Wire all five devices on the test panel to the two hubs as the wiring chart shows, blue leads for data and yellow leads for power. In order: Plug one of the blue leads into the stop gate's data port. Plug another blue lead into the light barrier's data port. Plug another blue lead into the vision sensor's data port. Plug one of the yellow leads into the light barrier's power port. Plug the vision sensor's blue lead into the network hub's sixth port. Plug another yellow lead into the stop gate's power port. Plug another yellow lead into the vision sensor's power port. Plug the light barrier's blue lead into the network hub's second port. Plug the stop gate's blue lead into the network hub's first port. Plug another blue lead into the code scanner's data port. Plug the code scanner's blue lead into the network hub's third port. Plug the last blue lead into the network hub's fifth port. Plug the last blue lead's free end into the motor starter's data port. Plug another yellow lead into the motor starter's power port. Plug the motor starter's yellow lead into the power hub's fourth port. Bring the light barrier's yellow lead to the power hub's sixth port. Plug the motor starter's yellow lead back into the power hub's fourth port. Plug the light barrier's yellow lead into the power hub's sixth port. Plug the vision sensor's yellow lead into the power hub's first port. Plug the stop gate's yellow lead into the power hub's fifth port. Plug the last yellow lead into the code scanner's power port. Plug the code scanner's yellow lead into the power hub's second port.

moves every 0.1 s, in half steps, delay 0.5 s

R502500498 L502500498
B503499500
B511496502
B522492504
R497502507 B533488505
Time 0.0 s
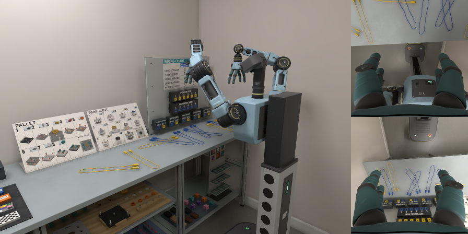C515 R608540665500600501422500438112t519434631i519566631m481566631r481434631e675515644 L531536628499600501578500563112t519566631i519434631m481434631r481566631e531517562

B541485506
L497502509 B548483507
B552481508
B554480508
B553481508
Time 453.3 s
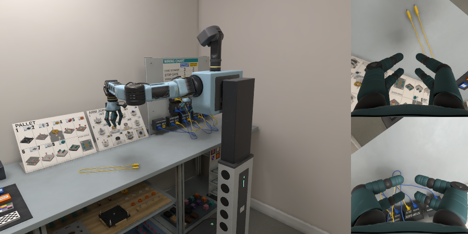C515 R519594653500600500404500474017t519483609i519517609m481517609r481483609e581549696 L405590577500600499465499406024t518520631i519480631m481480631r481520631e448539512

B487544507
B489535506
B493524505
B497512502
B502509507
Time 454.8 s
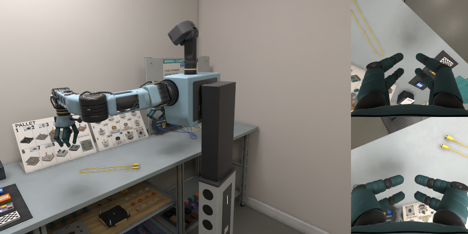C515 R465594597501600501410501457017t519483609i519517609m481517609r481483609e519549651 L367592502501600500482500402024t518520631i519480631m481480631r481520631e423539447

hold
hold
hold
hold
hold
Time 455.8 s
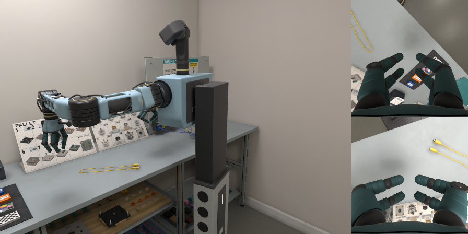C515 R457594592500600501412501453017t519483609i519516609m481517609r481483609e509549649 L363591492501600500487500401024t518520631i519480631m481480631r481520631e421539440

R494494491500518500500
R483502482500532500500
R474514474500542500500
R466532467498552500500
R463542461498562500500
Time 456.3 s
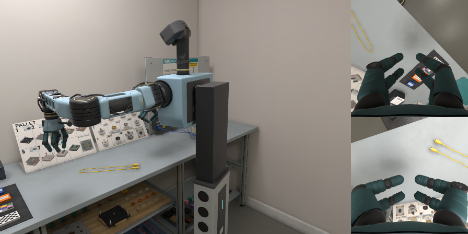C515 R457594592500600501412501453017t519483609i519517609m481517609r481483609e509549649 L363591492501600500487500401024t518520631i519480631m481480631r481520631e421539440

R459550460498568502500
R457554460498572502500
R455558461498572502500
R456560462498574502500
R454560463499574504500
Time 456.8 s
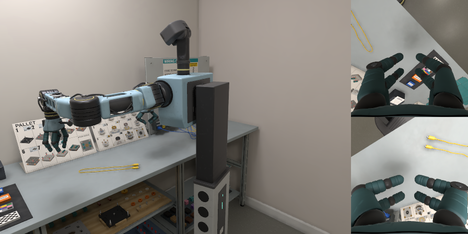C515 R453596588501600501403501474017t519483609i519517609m481517609r481483609e503550646 L363591493501600500487500401024t518520631i519480631m481480631r481520631e421539440

R454560465499574504500
R454560467499574504500e471530456
R455558471499574504500
R455558471499574504500
R457558470499574504500
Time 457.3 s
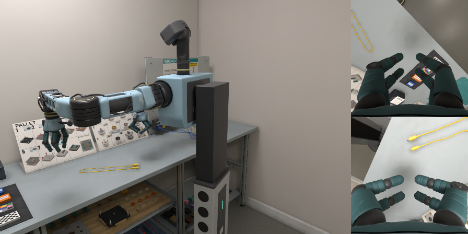C515 R442607580502600499403502525017t519483609i519517609m481517609r481483609e495558637 L364591493501600500487500401024t518520631i519480631m481480631r481520631e421539440

R460558468501572504500
R463556469501570504500
R467554473501564504500
R470554478499558504500
R475556482499550504500
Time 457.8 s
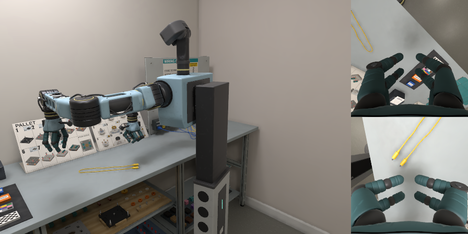C515 R431620573500600499429501571017t519483609i519517609m481517609r481483609e488565628 L364591493501600500487500401024t518520631i519480631m481480631r481520631e421539440

R480558487500542502500
R486556490500530502500
R493550495500520502500e498512474
R498534498
hold
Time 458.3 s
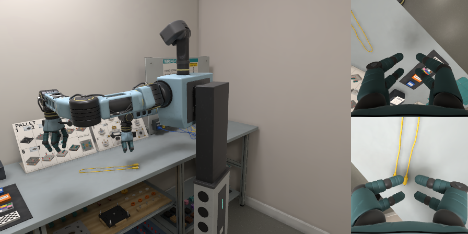C515 R423632568499600499471501596017t519483609i519517609m481517609r481483609e485572617 L363591492501600500487500401024t518520631i519480631m481480631r481520631e421539440

hold
hold
hold
R511516504500498502500t500497500i500504500m500504500r500497500
R515532506498496502500
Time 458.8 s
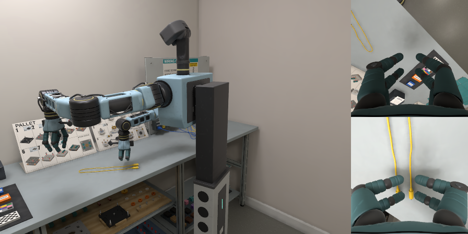C515 R419643566498600500493500600017t519483609i519517609m481517609r481483609e484575610 L363591493501600500487500401024t518520631i519480631m481480631r481520631e421539440

R517546507m500503500r500497500
R513548506500496502500
R509540503t500499500
R506530501
hold
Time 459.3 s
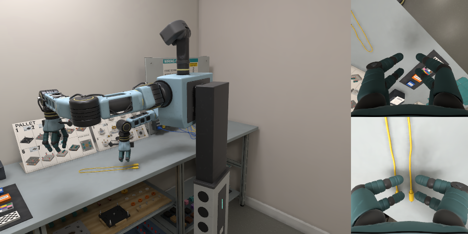C515 R420645566497600500492500600020t519482609i519518609m481518609r481482609e484576610 L363591492501600500487500401024t518520631i519480631m481480631r481520631e421539440

hold
hold
R500500502498500500500
R496500503
R496500501498498500500
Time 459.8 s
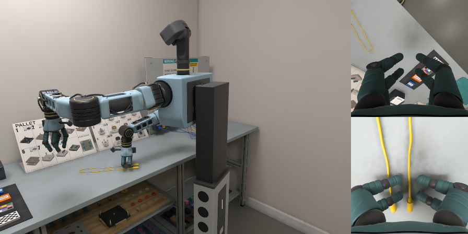C515 R422653567497600500490500600024t519480609i519520609m481520609r481480609e486579609 L363591493501600500487500401024t518520631i519480631m481480631r481520631e421539440

hold
Rr500499501
R502500502500500500500m500501501
hold
hold
R508500501
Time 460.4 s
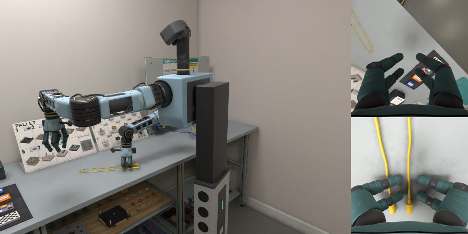C515 R421654567497600499490501600025t519479609i519520609m481520609r481480609e486579608 L364591493501600500487500401024t518520631i519480631m481480631r481520631e421539440

R512500500502502500500
R512500500m500501501
hold
R506500501m500501501
hold
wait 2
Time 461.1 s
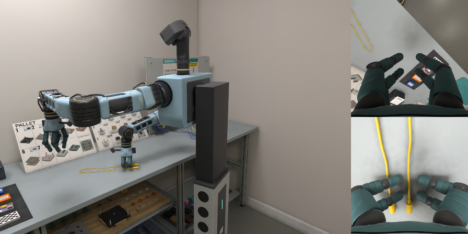C515 R421654567497600499490501599025t519479609i519520609m481520609r481480609e486579609 L363591493501600500487500401024t518520631i519480631m481480631r481520631e421539440

Rt500505500i500495500m500495500r500505500
hold
Rt500505500i500495500m500495500r500505500
Rt500505500i500495500m500495500r500505500
Rt500505500i500495500m500495500r500505500
Rt500505500i500495500m500495500r500505500
Rt500505500i500495500m500495500r500505500
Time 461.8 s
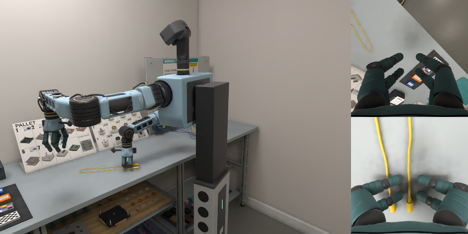C515 R422654567498600500490500600023t519481609i519520609m481520609r481480609e487579609 L364591493501600500487500401024t518520631i519480631m481480631r481520631e421539440

Rt500505500i500495500m500495500r500505500
Rt500505500i500495500m500495500r500505500
Rt500505500i500495500m500495500r500505500
Rt500505500i500495500m500495500r500505500
R502502502t500505499i500494499m500500499r500500499
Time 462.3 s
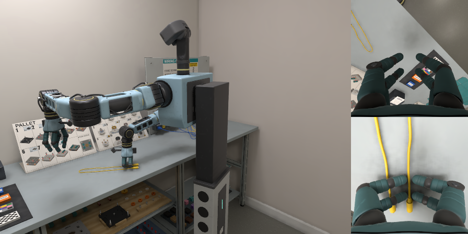C515 R422654567498600500490500600006t519489609i519512609m481512609r481488609e487579609 L364591493501600500487500401024t518520631i519480631m481480631r481520631e421539440

Rt500505499i500493498m500500499r500500499
R502502502t500503497i500496496m500497497r500503497
Rt500506495i500492493m500492495r500508495
Rt500508493i500488490m500488492r500512492
Rt500509492i500487489m500488491r500512491
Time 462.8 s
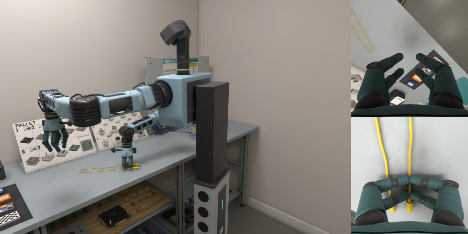C515 R422654567498600500490500600000t519495610i519507611m481507610r481493610e487579609 L364591493501600500487500401024t518520631i519480631m481480631r481520631e421539440

hold
R504498499
Rt500508493i500488490m500490492r500510492
Rt500506495i500490493m500492494r500508495
Rt500505496i500493495m500495496r500505496
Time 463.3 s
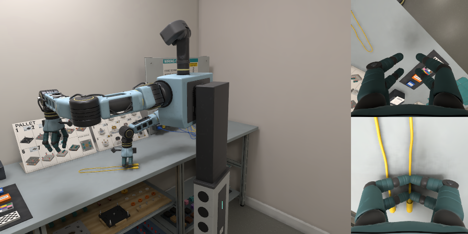C515 R422654567497600500490500600000t519495610i519507610m481507609r481494609e487579609 L363591493501600500487500401024t518520631i519480631m481480631r481520631e421539440

R504496501
R505478505500498500500r500505496
R510458511500494500500m500494496
R520438525500486500500
R535428545500476500500i500491494m500493495r500507495
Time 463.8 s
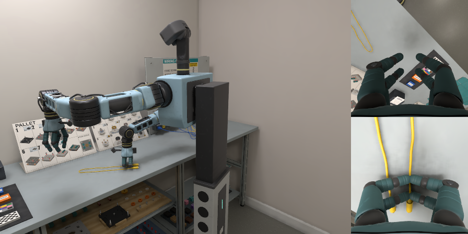C515 R422654567497600500490500600000t519495610i519507610m481507609r481494609e487579609 L363591493501600500487500401024t518520631i519480631m481480631r481520631e421539440

R555428568500460500500t500506495i500490493m500492494
R574432585500448498500t500507495i500489492m500491494r500509494e555464605
R587438602499438496500t500508494i500488491m500490493r500510493e570456610
R596446610501434496500t500508493i500487490m500489491r500511492e584452606
R597454616501432496500r500511491e595448598
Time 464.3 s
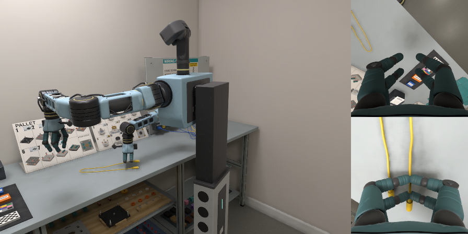C515 R424647569497600499486500599000t519495610i519507610m481507609r481494609e488578613 L363591492501600500487500401024t518520631i519480631m481480631r481520631e421539440

R596460620501434496500
R595464627501436496500
R596464633501440496500
R597466637501442496500
R595468637501444496500
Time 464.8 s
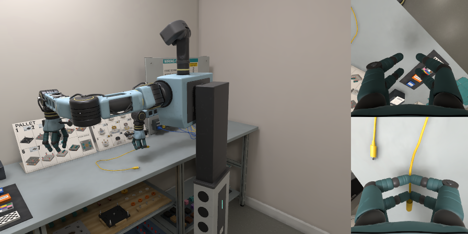C515 R440633588497600499449500586000t519495610i519507610m481506609r481494609e501571634 L364591493501600500487500401024t518520631i519480631m481480631r481520631e421539440

R593472637502446498500
R591476639502446498500
R587480640502446498500
R583484641502444498500
R579490643502440498500
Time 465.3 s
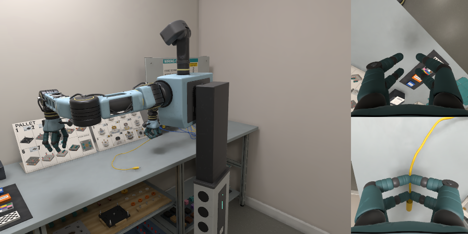C515 R460626614499600499417500555000t519495610i519507610m481506609r481494609e525559650 L364591493501600500487500401024t518520631i519480631m481480631r481520631e421539440

R579496643502436500500
R574504634504432499500
R564512623504428499500
R549526608504426499500
R535536596504428499500i500487490
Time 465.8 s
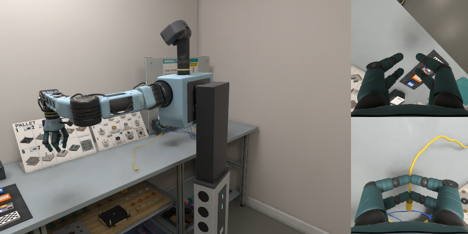C515 R478622643500600499402500519000t519495610i519507610m481506609r481494609e551547652 L364591493501600500487500401024t518520631i519480631m481480631r481520631e421539440

R522544586504434499500
R511548581504440499500
R502550575502450502500e454522513
R495552568502462502500
R489546556502476502500
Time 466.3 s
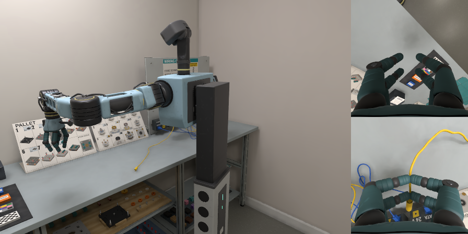C515 R492624669500600500405500469000t519495610i519507610m481506609r481494609e561542650 L364591493501600500487500401024t518520631i519480631m481480631r481520631e421539440

R486540541504486501500
R490526524
R493512509502496500500
hold
Rt500506495i500490493m500492494r500507494
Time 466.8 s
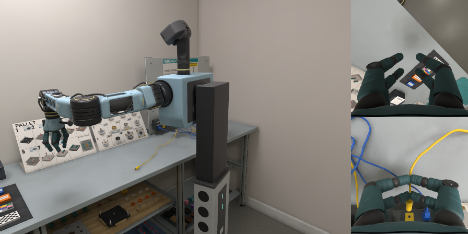C515 R494634686499600501423500436000t519495610i519507610m481506609r481494609e554546652 L364591493500600500487500401024t518520631i519480631m481480631r481520631e421539440

Rt500505496i500493495m500495496r500505496
hold
hold
hold
R499500496
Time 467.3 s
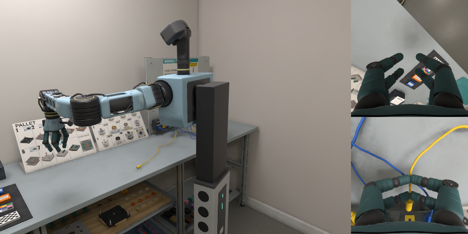C515 R493639690499600502426501433000t519495610i519507610m481506609r481494609e549549652 L364591493501600500487500401024t518520631i519480631m481480631r481520631e421538440

hold
hold
hold
hold
R496500511503496504500
R488500524505490505500
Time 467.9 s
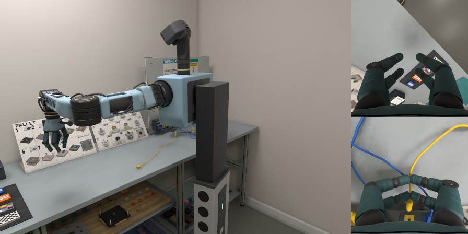C515 R492639690499600502426501433000t519495610i519507610m481507609r481494609e549549652 L364591493501600500487500401024t518520631i519480631m481480631r481520631e421539440

R481502531507488507500
R477502534505490505500
R478502528505494503500m500494496
R483500521i500491494m500493495r500507495
R492500511502498502500i500493495m500494496r500505496
R497498505
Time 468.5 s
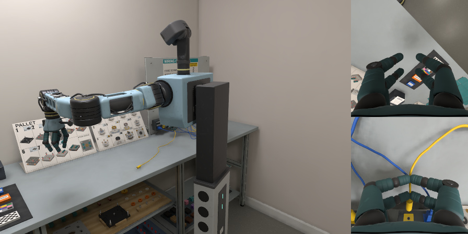C515 R490639693497600504429500430000t519495610i519507610m481507609r481494609e547550653 L364591493501600500487500401024t518520631i519480631m481480631r481520631e421539440

hold
hold
hold
hold
hold
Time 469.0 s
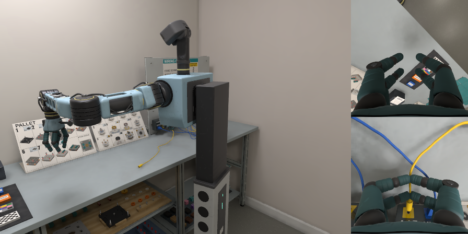C515 R487640697495600505431500428000t519495610i519507610m481507609r481494609e543552653 L364591493501600500487500401024t518520631i519480631m481480631r481520631e421539440

Ri500492494m500493495r500506496
R502496500r500507495
R500496502
R497496505
R493498507
R493498509
R491498509
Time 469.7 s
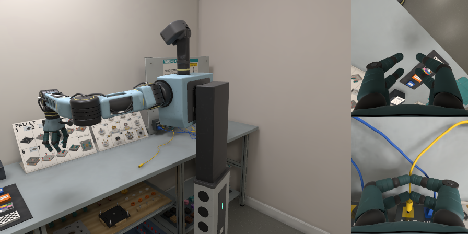C515 R487640698495600505431500428000t519495610i519507610m481506609r481494609e543552653 L364591493501600500487500401024t518520631i519480631m481480631r481520631e421539440

R491498507
R489498510t500506495i500491493m500492494
R490500512t500507494i500489492m500491493r500509493
R488500514t500508494i500488491m500490492r500510492
R486500514t500509493i500487490m500489491r500511491
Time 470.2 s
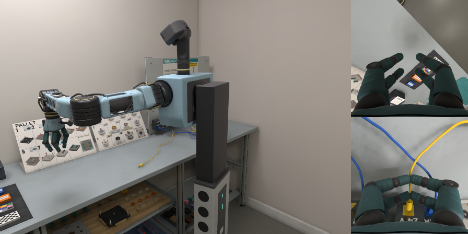C515 R486639699495600505431500428000t519495610i519507610m481506609r481494609e541553653 L364591493501600500487500401024t518520631i519480631m481480631r481520631e421539440

R486500516t500509492i500486488m500487489r500512490
R486500516t500510491i500485487m500486488r500513489
R500500500
hold
hold
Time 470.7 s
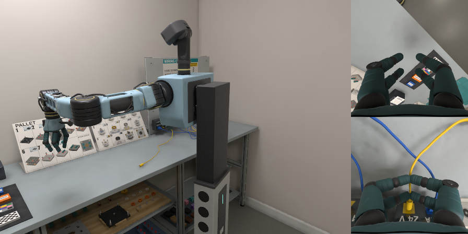C515 R485639700495600505431500428000t519495610i519507610m481506609r481494609e538554653 L364591492500600500487500401024t518520631i519480631m481480631r481520631e421539440

hold
hold
hold
R502500500500500500500
hold
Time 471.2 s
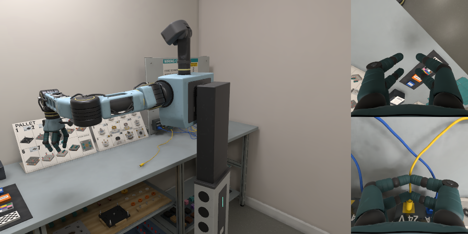C515 R484639701495600506431501427000t519496610i519507610m481506609r481494609e538554653 L364591493500600500487500401024t518520631i519480631m481480631r481520631e421539440

hold
hold
hold
hold
hold
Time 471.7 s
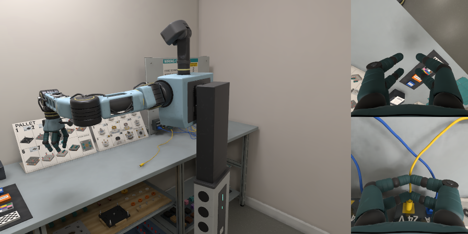C515 R484639700495600506431501427000t519496610i519507610m481506609r481494609e538554653 L364591493501600500487500401024t518520631i519480631m481480631r481520631e421539440

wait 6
Rt500508493i500488489m500489490r500510491
R498498502t500499497i500497495m500498496r500502496
Rt500490499i500507499m500508499r500492500
Rt500489500i500510500m500510500r500489501
Rt500490501m500511501r500488502
Rm500506501r500493501
R502498498t500498500m500502500r500498500
hold
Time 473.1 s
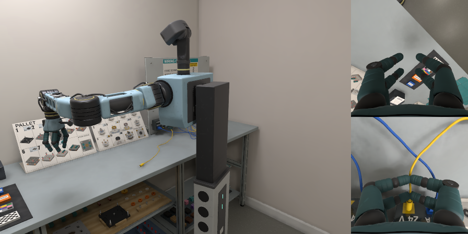C515 R484639701495600506431501427000t519494609i519507609m481507609r481494608e539554653 L364591493501600500487500401024t518520631i519480631m481480631r481520631e421539440

hold
hold
R505488493
R510472484
R515454467498496500500
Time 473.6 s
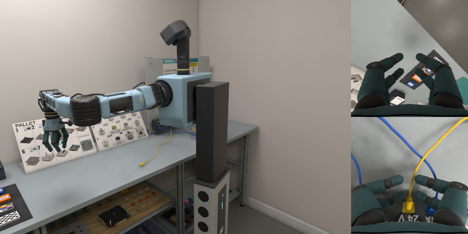C515 R484639701495600506431501427017t519483609i519516609m481517609r481483609e538554653 L364591493501600500487500401024t518520631i519480631m481480631r481520631e421538440

R516440447498492498500
R506436420498482498500
R494440396497474496500
R478452374495464497500
R468464361495458495500
R463472354495456495500
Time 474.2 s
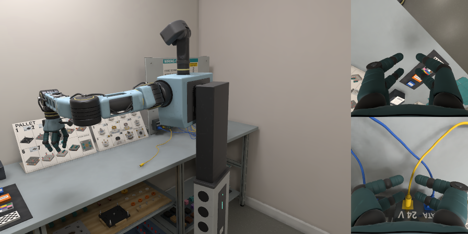C515 R485636699495600506431501427017t519483609i519517609m481517609r481483609e542551653 L364591493501600500487500401024t518520631i519480631m481480631r481520631e421538440

R464476350495454495500
R464478348495454495500
R462478348495454495500e465504508
R458476351495454495500
R454474353497454494500
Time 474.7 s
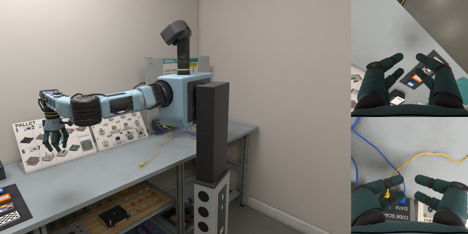C515 R483625678496600504447501415017t519483609i519517609m481517609r481483609e552546652 L364591493501600500487500401024t518520631i519480631m481480631r481520631e421539440

R455474355497454494500
R455476357499454494500
R461480367499458494500
R464484378499462496500
R471490391497470496500
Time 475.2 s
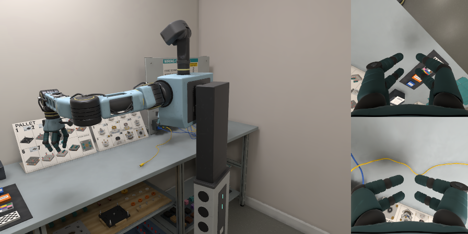C515 R475620647499600501477501403017t519483609i519517609m481517609r481483609e548546653 L364591493501600500487500401024t518520631i519480631m481480631r481520631e421539440

R475496407498476498500
R480500422498484498500
R482504436500488500500
R487506456
hold
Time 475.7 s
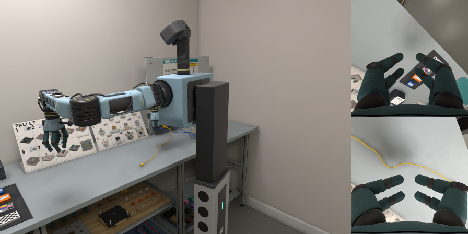C515 R465615619503600502508501400017t519483609i519517609m481517609r481483609e530551653 L364591493501600500487500401024t518520631i519480631m481480631r481520631e421539440

hold
R502500498498500500500
hold
hold
R498508486500494500500
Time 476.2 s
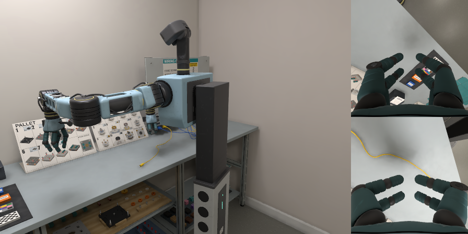C515 R460615603505600502521501402017t519483609i519517609m481517609r481483609e516555650 L364591493501600500487500401024t518520631i519480631m481480631r481520631e421539440

R493518471500486500500e472506488
R492530461500474500500e465510483
R491536459500462502500
R491544457498450502500
R489548453498440502500
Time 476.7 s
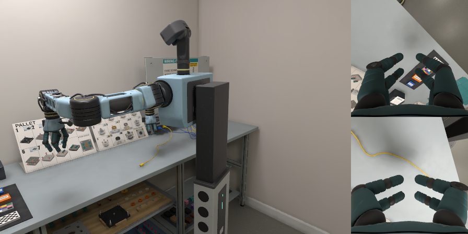C515 R460616602505600501521500402017t519483609i519517609m481517609r481483609e515556649 L364591493501600500487500401024t518520631i519480631m481480631r481520631e421539440

R488550451498436502500
R486550450498434502500
R488548451498438502500
R489546455498444502500
R490550463498454502500
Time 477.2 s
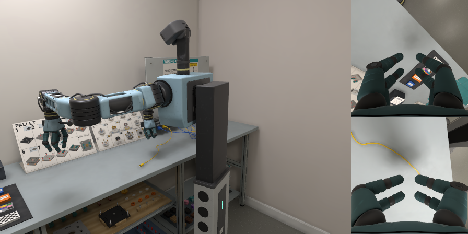C515 R457622595504600502540500408017t519483609i519517609m481517609r481483609e509558646 L363591493501600500487500401024t518520631i519480631m481480631r481520631e421538440

R491556471500462502500
R497556480500474502500
R500548490
R503532495498494502500
hold
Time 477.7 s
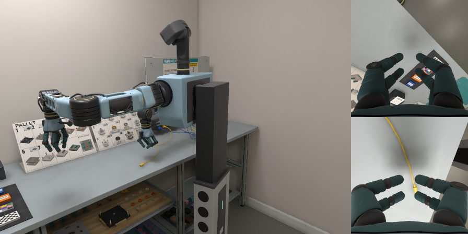C515 R454632585503600503576500435017t519483609i519517609m481517609r481483609e500562639 L363591493501600500487500401024t518520631i519480631m481480631r481520631e421538440

hold
hold
hold
hold
hold
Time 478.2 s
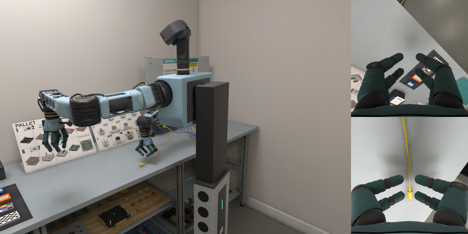C515 R452643581502600503587500450017t519483609i519517609m481517609r481483609e497567635 L363591493501600500487500401024t518520631i519480631m481480631r481520631e421538440

hold
R505500503
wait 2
R502498500
R502498500
hold
R499508496t500497500i500504500m500503500r500497500
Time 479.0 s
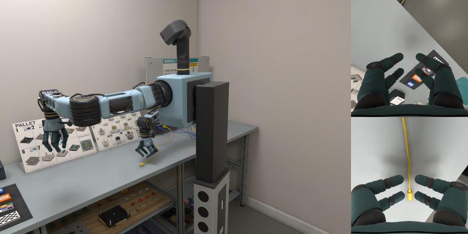C515 R452644581501600503587500450017t519483609i519517609m481517609r481483609e498567635 L364591493501600500487500401024t518520631i519480631m481480631r481520631e421538440

R496524490500498500500
R496538485500496500500
R496544486
R498540490
R499534496
R500522500
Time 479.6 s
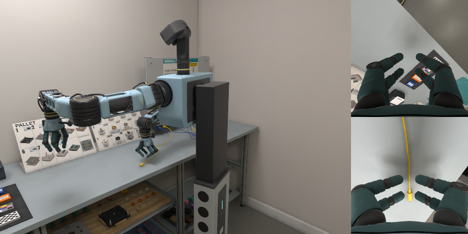C515 R452644581501600502587500450021t519481609i519518610m481518609r481482609e498567635 L364591493501600500487500401024t518520631i519480631m481480631r481520631e421538440

R502512502
hold
hold
hold
Rt500505500i500494500m500495500r500505500
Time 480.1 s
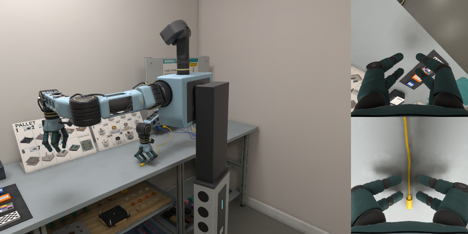C515 R451653579502600503588500452024t519480609i519521610m481520609r481480609e496571631 L363591492501600500487500401024t518520631i519480631m481480631r481520631e421538440

hold
Rt500505500m500495500r500505500
Rt500505500i500494500m500495500r500505500
Rt500505500i500495500m500495500r500505500
Rt500505500i500494500m500495500r500505500
Rt500505500i500494500m500495500r500505500
